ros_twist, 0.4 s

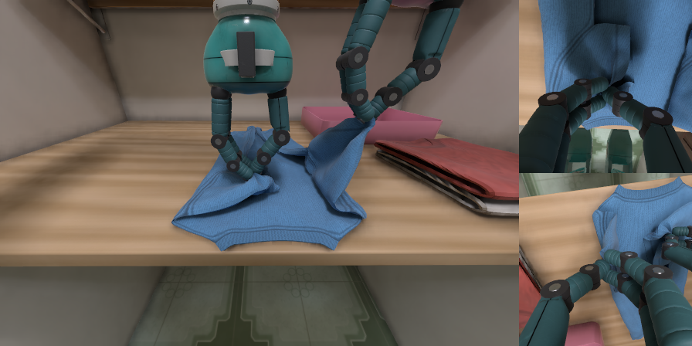R 398 -111 924, -1 12 -99, 4 99 12, 0, tips 0 -4 146, 12 7 148, -12 3 146. L 401 20 850, 0 -1 -100, 5 -100 1, 0, tips 0 5 146, 12 -5 147, -12 -6 148. Base. Head 2 28. Camera 188 3 950, 88 3 -47, 3 -100 0

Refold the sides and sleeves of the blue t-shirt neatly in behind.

right_twist: {linear: {x: 0.000, y: 0.000, z: 0.000}, angular: {x: 0.00, y: 0.00, z: 0.00}}
right_gripper: {position: 0.000}
right_thumb: {thumb_x: 0.000, thumb_y: 0.000, thumb_z: 0.000}
right_index: {index_x: 0.000, index_y: 0.000, index_z: 0.000}
right_middle: {middle_x: 0.000, middle_y: 0.000, middle_z: 0.000}
left_twist: {linear: {x: 0.015, y: -0.008, z: 0.035}, angular: {x: -0.08, y: -0.01, z: 0.07}}
left_gripper: {position: 0.000}
left_thumb: {thumb_x: 0.000, thumb_y: 0.000, thumb_z: 0.000}
left_index: {index_x: 0.000, index_y: 0.000, index_z: 0.000}
left_middle: {middle_x: 0.000, middle_y: 0.000, middle_z: 0.000}
cmd_vel: {linear: {x: 0.000, y: 0.000}, angular: {z: 0.000}}
head: {pan: 0.00, tilt: 0.00}
